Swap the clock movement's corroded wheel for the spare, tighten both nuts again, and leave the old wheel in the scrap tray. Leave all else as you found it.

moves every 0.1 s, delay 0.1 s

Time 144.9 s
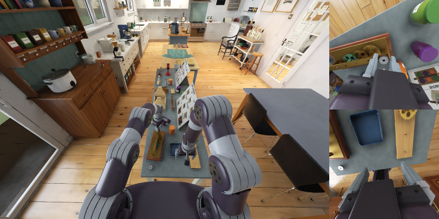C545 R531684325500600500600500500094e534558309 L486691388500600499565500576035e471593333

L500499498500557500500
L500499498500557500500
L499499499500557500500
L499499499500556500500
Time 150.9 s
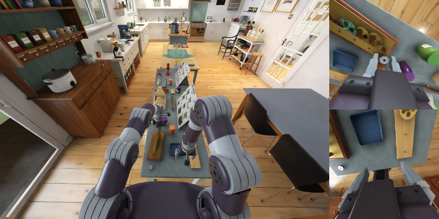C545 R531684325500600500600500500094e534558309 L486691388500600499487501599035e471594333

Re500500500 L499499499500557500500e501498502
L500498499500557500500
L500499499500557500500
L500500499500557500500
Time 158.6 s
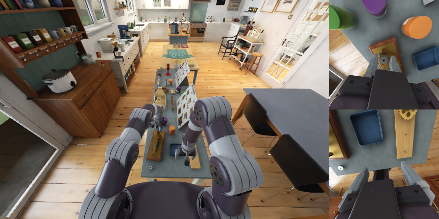C545 R533687325500600500600500500094e537561309 L488694387500600500569500428034e474596332

L499499499500557500500
L500499499500557500500
L500499499500557500500
L500499499500552500500
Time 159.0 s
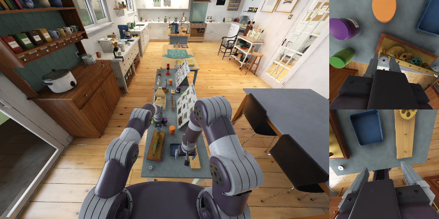C545 R533687325500600500600500500094e537561309 L488694387500600500492500400034e474596332

L499499499501542500500
L500499499501528500500
L500499499500513500500
hold
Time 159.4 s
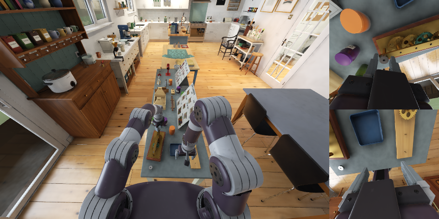C545 R533687325500600500600500500094e537561309 L488693387500600501436500423034e474596332

hold
L499499499500499500486
hold
hold
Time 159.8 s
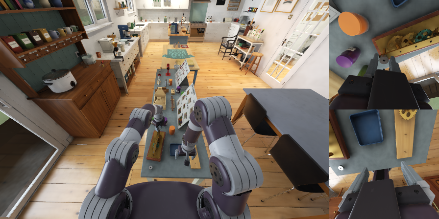C545 R533687325500600500600500500094e537561309 L488694387500600500434500425025e474596332

hold
L500499499500493500500
L500499499500480500500
L500499499501465500500
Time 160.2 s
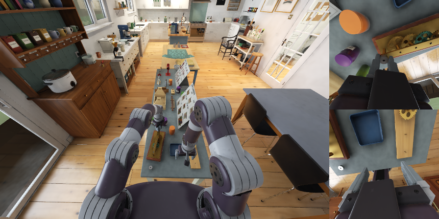C545 R533687325500600500600500500094e537561309 L488694387500600500440500420025e474597332

L500499499501453500500
L500499499500446500500
L500498499500444499500
L500498499500443499500
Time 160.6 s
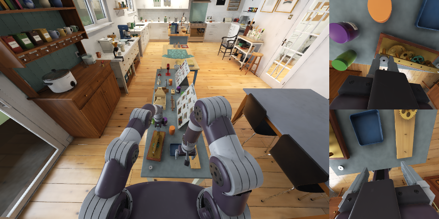C545 R533687325500600500600500500094e537561309 L488694387499600500505500400025e474597332

L500498499500443500500
L500498499500443500500
L500498499500443500500
L500498499500442500500
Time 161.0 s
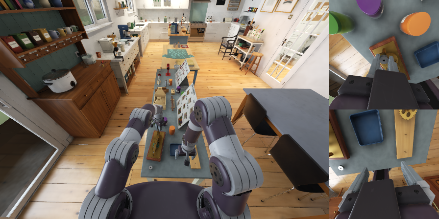C545 R533687325500600500600500500094e537561309 L488694387500600500578500437025e474597332

L500498499500443500500
L500499499500443500500
L500499499501444500500
L500499499501443500500
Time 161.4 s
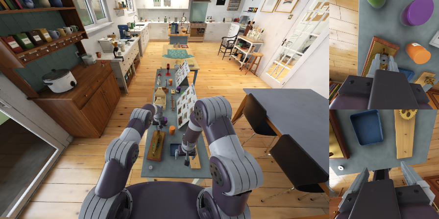C545 R533687325500600500600500500094e537561309 L488693387500600499599500516025e474597332

L500499499500443500500
L500498499500443500500
L500498499500443500500
L500498499500443500500
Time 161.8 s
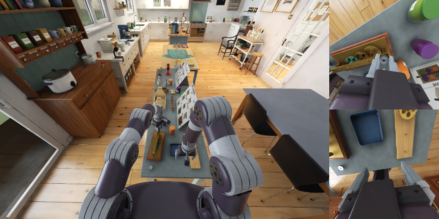C545 R533687325500600500600500500094e537561309 L488693387500600499554501584025e474597332

L500498499501443500500
L500498499501443500500
L500498499500443500500
L500498499500448500500
